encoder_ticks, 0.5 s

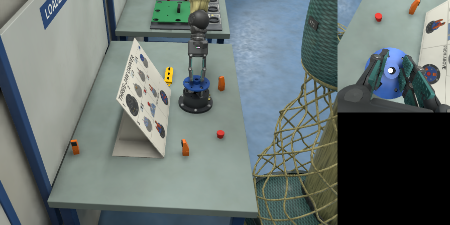R joints 122 44 13 128 32 -1 40, 532 -193 138, 11 57 -81, 98 -20 0, 31. Torso joints 830. Base. Camera 821 990 944, -11 -77 -63, -99 15 0
3432,2546,2196,3507,2411,2035,2505,31,830,0,0,2048

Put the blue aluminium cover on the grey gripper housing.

3411,2552,2208,3499,2406,2042,2500,0,830,0,0,2048
